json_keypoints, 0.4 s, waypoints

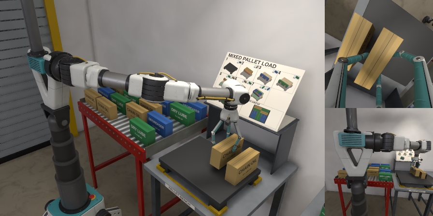R 452 -754 943, -1 -2 -100, 13 99 -2, 77, tips 0 -41 204, 41 23 199, -41 23 199. Base. Camera -514 -1198 1674, 67 59 -46, 66 -75 0
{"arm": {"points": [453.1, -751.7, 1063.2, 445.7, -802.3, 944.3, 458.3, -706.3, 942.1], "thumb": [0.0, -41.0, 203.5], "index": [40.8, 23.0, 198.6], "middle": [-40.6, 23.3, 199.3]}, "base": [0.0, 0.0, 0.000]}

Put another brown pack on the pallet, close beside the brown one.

{"arm": {"points": [453.6, -755.5, 1062.9, 447.4, -800.0, 944.3, 458.7, -718.7, 941.6], "thumb": [0.0, -32.2, 203.0], "index": [38.8, 17.5, 198.2], "middle": [-38.0, 17.5, 198.7]}}
